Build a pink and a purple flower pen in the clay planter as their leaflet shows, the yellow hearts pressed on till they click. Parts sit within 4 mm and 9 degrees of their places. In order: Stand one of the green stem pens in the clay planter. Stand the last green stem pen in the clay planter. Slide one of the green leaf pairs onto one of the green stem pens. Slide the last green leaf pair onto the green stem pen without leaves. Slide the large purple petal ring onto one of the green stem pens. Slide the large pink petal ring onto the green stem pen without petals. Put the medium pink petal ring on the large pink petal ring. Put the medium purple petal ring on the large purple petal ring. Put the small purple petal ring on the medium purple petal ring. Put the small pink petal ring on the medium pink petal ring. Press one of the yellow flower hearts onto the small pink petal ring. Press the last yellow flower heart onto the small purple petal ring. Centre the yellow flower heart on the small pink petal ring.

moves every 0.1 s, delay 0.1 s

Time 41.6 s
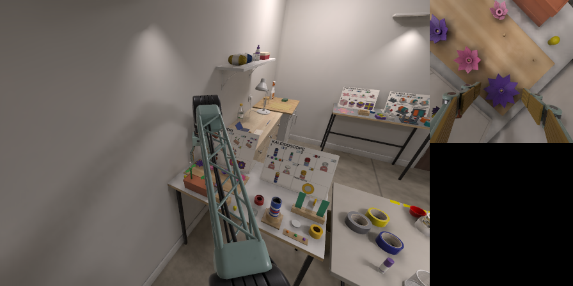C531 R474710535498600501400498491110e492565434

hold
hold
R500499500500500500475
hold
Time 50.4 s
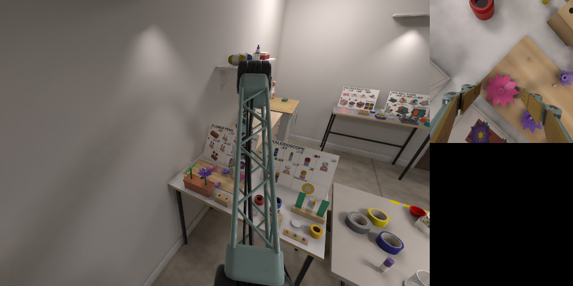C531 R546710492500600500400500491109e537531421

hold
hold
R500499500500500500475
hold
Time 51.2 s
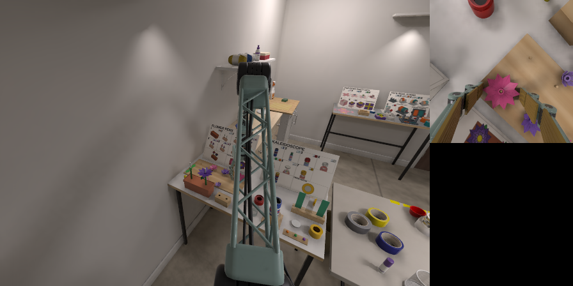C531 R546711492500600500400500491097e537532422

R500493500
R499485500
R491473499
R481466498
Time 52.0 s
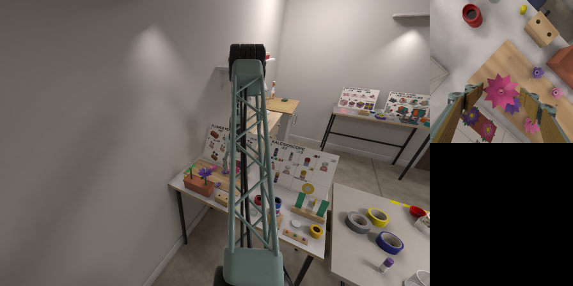C531 R532691491500600501400501491097e528518415

R456474497
R455475497499499501500
R454476497
R454476497
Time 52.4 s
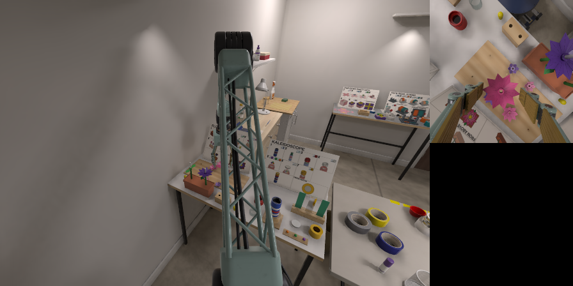C531 R513680490501600501400501490097e515509409

R455477497
R455477497
R454476497
R454477497499499501500
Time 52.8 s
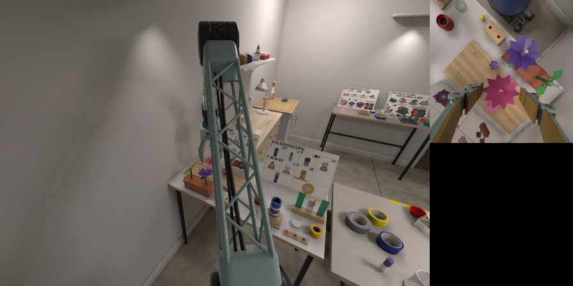C531 R493669488501600500400501490097e503503404

R454478497
R453480497
R455484497
R460490497
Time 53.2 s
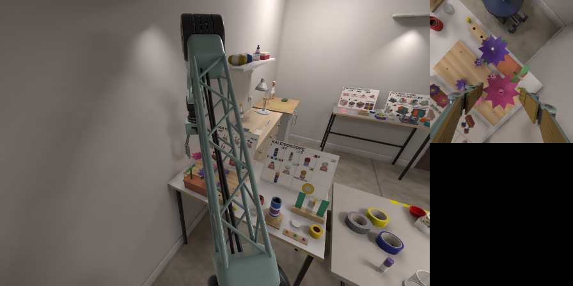C531 R472659487501600500401501490097e492499399

R473498498
R485504499
R495505500
hold
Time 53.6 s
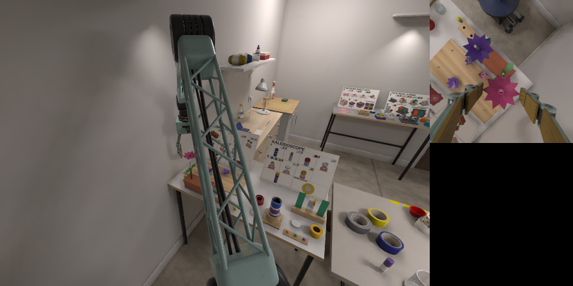C531 R461659486501600500401501489097e485500398

hold
R501501493
R501502485
R502502480
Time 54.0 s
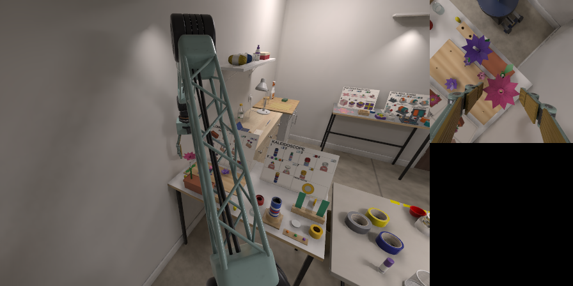C531 R462660484500600500401500489097e485500397

R502503480
R502505485
R501507492
R500510497
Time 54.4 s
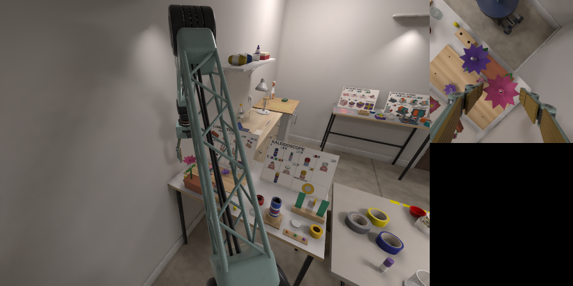C531 R462661477500600501401500489097e485495394

R500513498
R500519497
R501523496
R501520497
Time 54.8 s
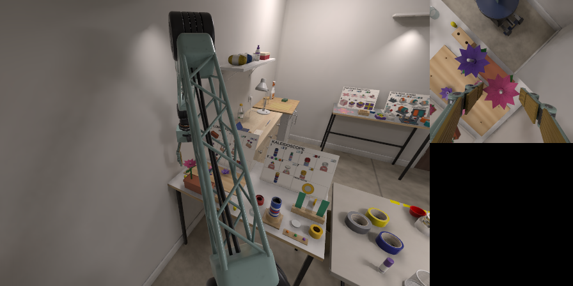C531 R463668476500600499401500489097e484499397

R501513498
hold
R500501500
hold
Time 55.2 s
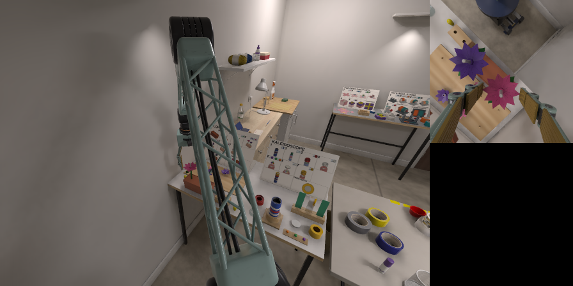C531 R463673475500600500401500489097e484501399

hold
R500500500500500500514
R500500500500500500511
hold
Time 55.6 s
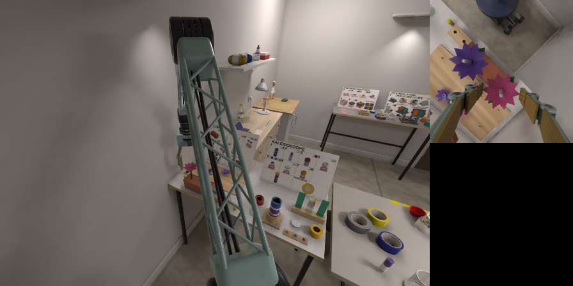C531 R463673475500600500401500489097e484501399

hold
R500499500
R500493500
R501485501
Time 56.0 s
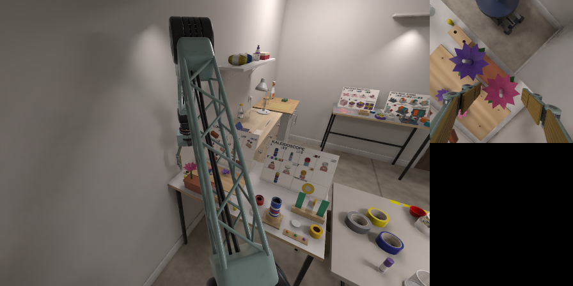C531 R463673475500600500401500489108e484501399

R504478506500503500500
R510476513500507500500
R520483525500510500500
R528494535500511500476
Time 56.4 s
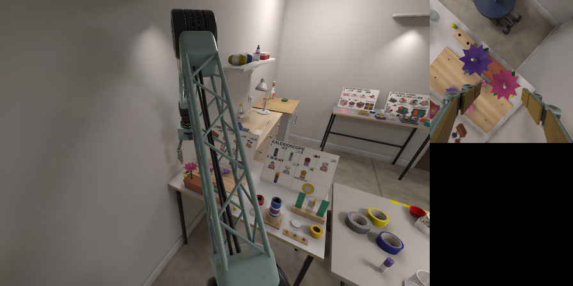C531 R466663479500600500400500496108e486497396

R532505540499512500500
R533509541500513500500
R532513541501513500500
R532517540501513499500
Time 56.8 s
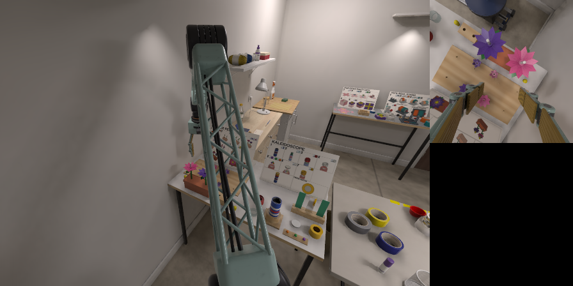C531 R480665496500600499401500515087e494505405

R531523538502512499500
R529528536502512500500
R526534532502513500500
R521540528503513499500
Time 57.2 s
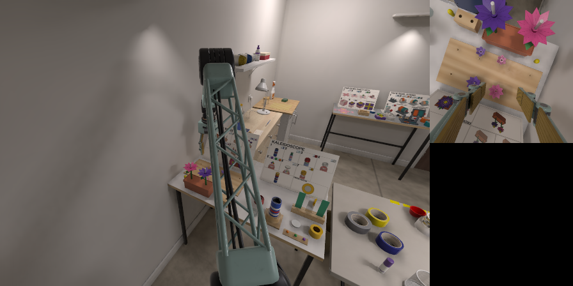C531 R493675512499600498406500534084e502521416

R515544520503512499500
R510544513503511499500
R505535506503508499500
R502522502503505499500
